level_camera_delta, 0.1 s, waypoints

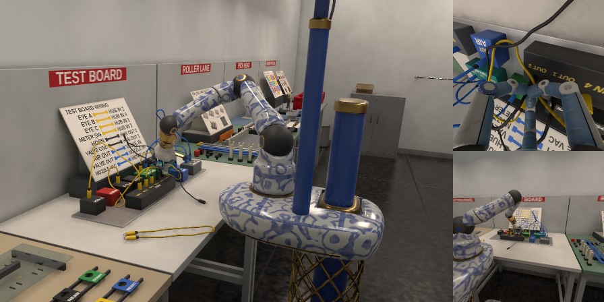R -245 506 1614, -16 86 49, -70 25 -67, 1, tips 0 -8 133, 5 3 128, -7 8 135. Base. Camera 597, 1 25 97, 100 -5 0

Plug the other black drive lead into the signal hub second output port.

R502517498499500498505t500517488i489493491m520484481 B500500500
